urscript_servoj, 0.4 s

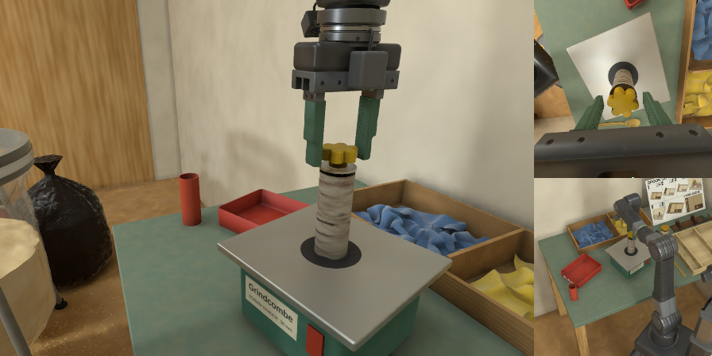R joints 24 20 67 0 93 96, 458 -246 262, 0 0 -100, 87 -49 0, 60. Torso joints 337. Camera 84 -404 377, 77 54 -35, 58 -82 1
servoj([0.4149, 0.3523, 1.1710, 0.0030, 1.6206, 1.6733])
rq_move(117)
set_torso([0.337])

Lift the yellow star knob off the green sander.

servoj([0.4131, 0.3480, 1.1771, 0.0003, 1.6111, 2.3676])
